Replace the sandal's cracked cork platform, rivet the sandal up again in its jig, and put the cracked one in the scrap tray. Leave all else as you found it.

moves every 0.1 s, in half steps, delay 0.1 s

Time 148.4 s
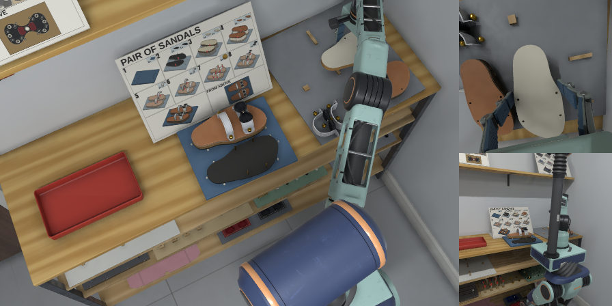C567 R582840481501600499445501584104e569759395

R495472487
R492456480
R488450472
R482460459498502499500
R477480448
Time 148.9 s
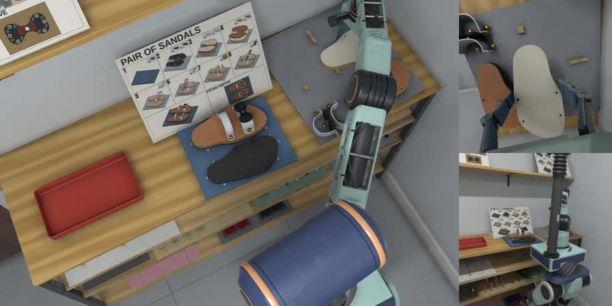C567 R579830476501600500445501584104e569749390

R473490443
R469490443499502502500
R467490441
R470490441
R472490442498502499500
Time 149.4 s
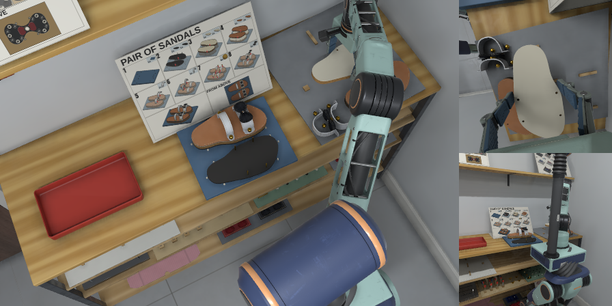C567 R571827460501600500447501585104e567732378

R472488445
R472488442
R471488439499502502500
R468492444
R464496449
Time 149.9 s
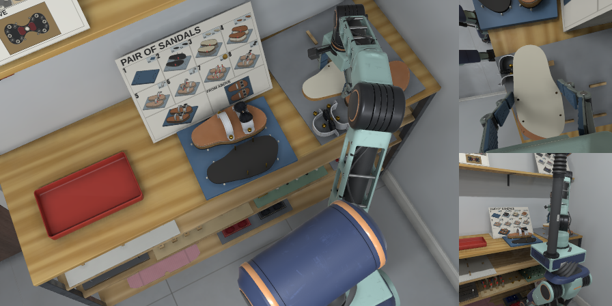C567 R563824444501600500448501586104e563720365

R458498452498502499500
R456496451
R457496449
R459498450499502502500
R458500452
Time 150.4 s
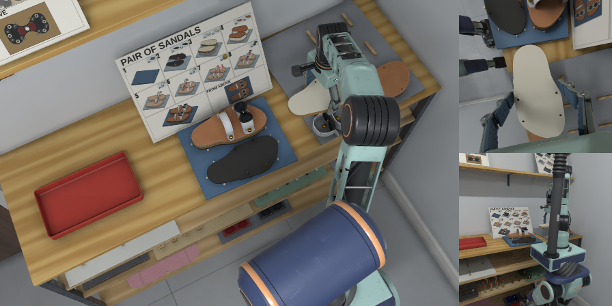C567 R552824431502600500449501586104e557712355

R459502450
R459504450500502500500
R457502449
R458500452
R458502452497502501500
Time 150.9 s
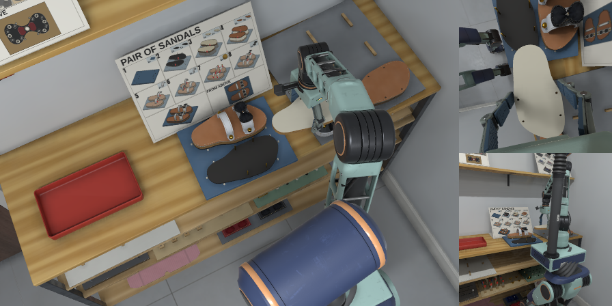C567 R540824417501600500451501587104e553708345

R452502460
R446502466
R441500469
R443500471
R442502468
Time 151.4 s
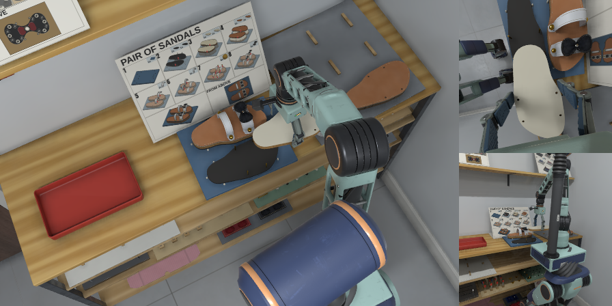C567 R526825407501600499452502588104e548706339

R442502468
R443502466
R443502466
R445504467
R448504470
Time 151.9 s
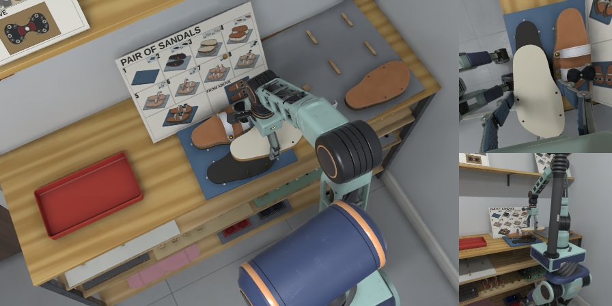C567 R510826398502600499452501588104e545705336

R447508471
R444514472
R448528474
R457538478
R476540489
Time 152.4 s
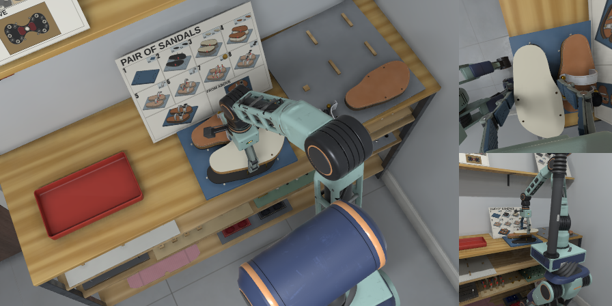C567 R495831390502600499452502587104e541706339

R492532497
R500516500
hold
hold
hold
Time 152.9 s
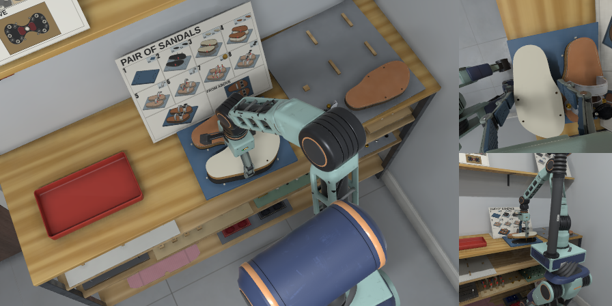C567 R493836389501600499452501587104e539708343

R501502503
R501504503
R499506502
R499506502
R501504503
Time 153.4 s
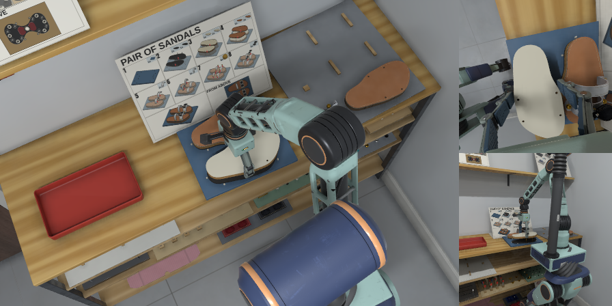C567 R493837390501600499452502587104e538708344

R501502503
hold
R500500500
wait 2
R498502499
R496502499
hold
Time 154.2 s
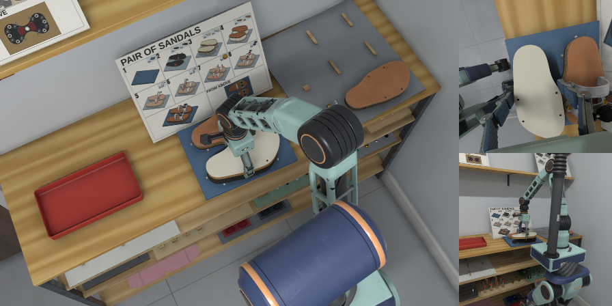C567 R493838390501600499452502587104e538708345

hold
R500500500
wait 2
R500500500
R500502500
R499504502
R497504501
R498504499
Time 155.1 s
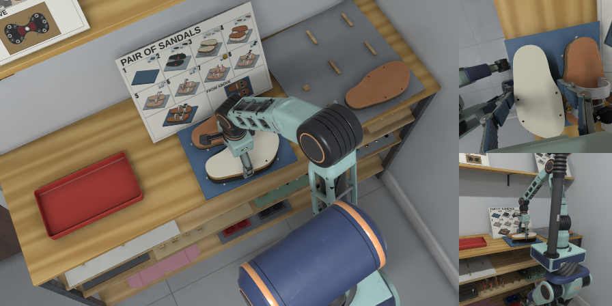C567 R493839390501600499451502587104e538709346

hold
R500504500
R500504500
R500506500
R498506499
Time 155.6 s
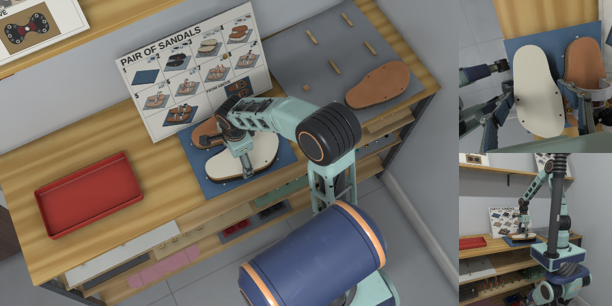C567 R492840390501600499451502587104e537709347

R498506499
R500500500
hold
hold
hold
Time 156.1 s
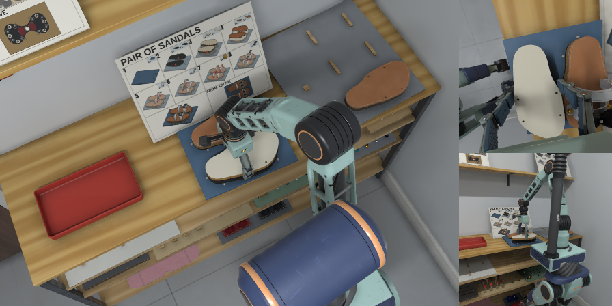C567 R492841390501600499451502587104e537709347

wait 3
R500500500
R500502500
R500506500
R500508500
R500510500
R500510500
R500510500
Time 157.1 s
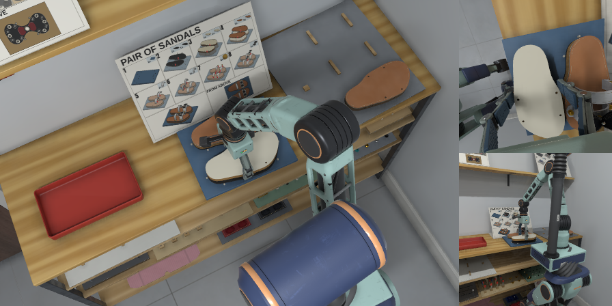C567 R492842390501600499451502587104e537710348

R500510500
R500510500
R500508500
R500506500
R500504500
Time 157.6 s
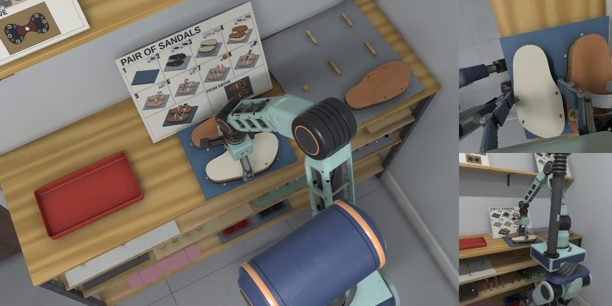C567 R492845390501600499452502587104e536711350

R500504500
hold
R501502498
hold
hold
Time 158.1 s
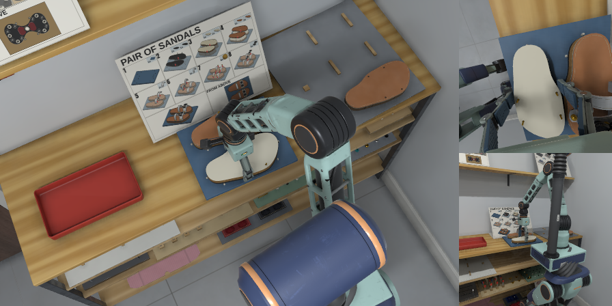C567 R492846390501600499452502587104e536711351

hold
hold
R499500502500500500514
R501500503500500500505
hold
hold
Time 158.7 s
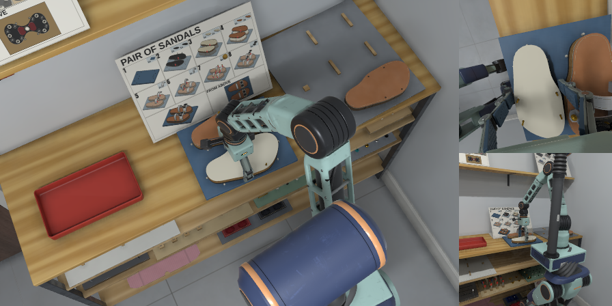C567 R493846390501600499452501587113e536711351

hold
hold
R500490500
R501478498
R501472498
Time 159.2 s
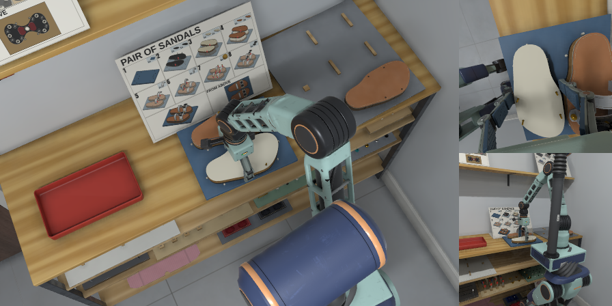C567 R493845390501600499452502587109e536711351

R501472498
R502472501
R501474503
R500484500500500500500
hold
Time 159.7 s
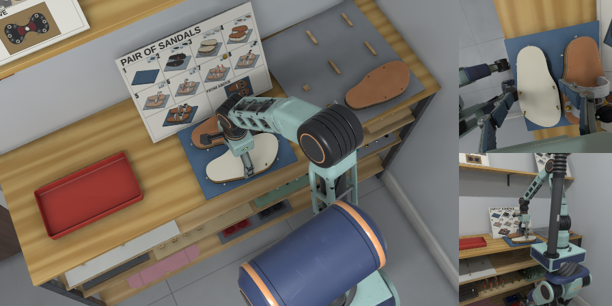C567 R493838390501600499452501588109e538708345

hold
hold
R509488504
R523476509
R544472518
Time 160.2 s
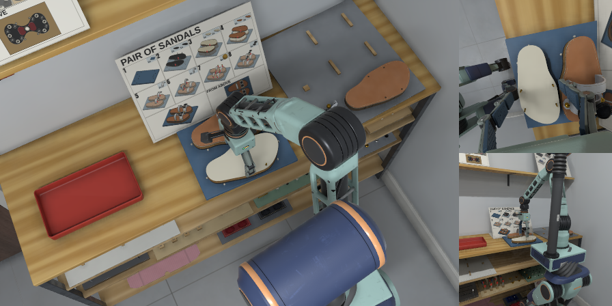C567 R494835391501600499451501587109e539708344

R560476526
R565486532
R566494535
R567498536
R570496533500498500500
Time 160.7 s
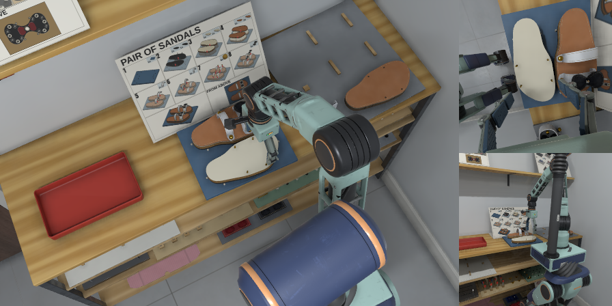C567 R511831398501600499451501587109e544706340

R572496532
R573498535500500500515
R571502538
R569502540
R568502542501500498500
